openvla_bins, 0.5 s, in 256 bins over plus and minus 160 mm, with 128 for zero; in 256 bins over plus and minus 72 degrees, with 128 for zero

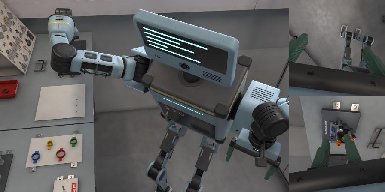R -403 -249 1457, -10 65 75, -89 28 -36, 29. L 318 215 838, -3 75 66, -85 -37 38, 110. Base. Camera 951, 3 -75 -66

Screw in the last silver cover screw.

149 97 101 116 131 124 185 128 128 128 128 128 128 255 128 128 128
